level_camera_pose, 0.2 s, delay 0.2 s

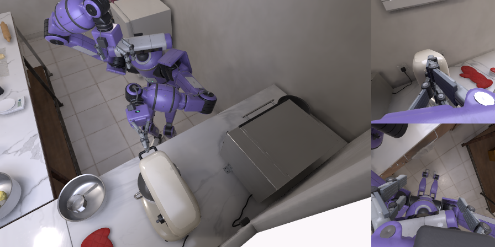R -312 573 745, 1 100 3, -97 0 22, 128. L -147 665 350, 29 22 -93, -95 0 -30, 0. Camera 1969, 1 82 57, 100 -1 0
R422643436501600503403500522128 L463666337529522407405500470000

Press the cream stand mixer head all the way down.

L461677341530517406405500469000
